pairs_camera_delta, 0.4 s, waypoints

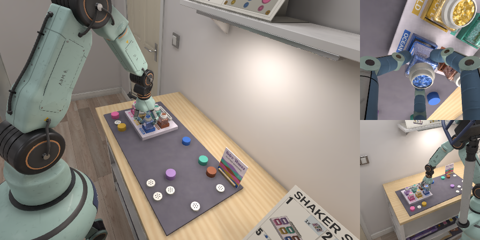R -165 -1 957, -4 70 71, 87 -32 37, 40, tips 0 -23 146, 22 12 146, -31 18 146. Base. Camera 685, 10 -79 -60

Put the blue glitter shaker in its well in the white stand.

position x=+0 y=+4 z=+6 rotation rx=-2.9 ry=-0.7 rz=+0.4 grip=-15 thumb thumb_x=+0 thumb_y=+1 thumb_z=+0 index index_x=-12 index_y=-3 index_z=-4 middle middle_x=+10 middle_y=-2 middle_z=-3 | base forward=+0 left=+0 turn_left=+0.0
